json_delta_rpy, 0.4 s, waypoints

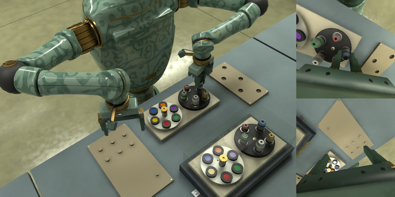R 431 -298 1043, 0 0 -100, -49 -87 0, 108. L 353 114 926, 0 1 -100, -20 98 1, 25. Camera 936 -494 1764, -58 34 -74, 58 81 -8

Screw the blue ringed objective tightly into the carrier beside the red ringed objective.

{"right": {"position": {"x": 0.3, "y": 0.5, "z": -0.3}, "rotation": {"roll": 0.0, "pitch": 0.0, "yaw": -0.5}}, "left": {"position": {"x": -0.4, "y": 0.0, "z": -0.2}, "rotation": {"roll": 0.3, "pitch": 0.2, "yaw": -37.0}, "grip": 0.17}}
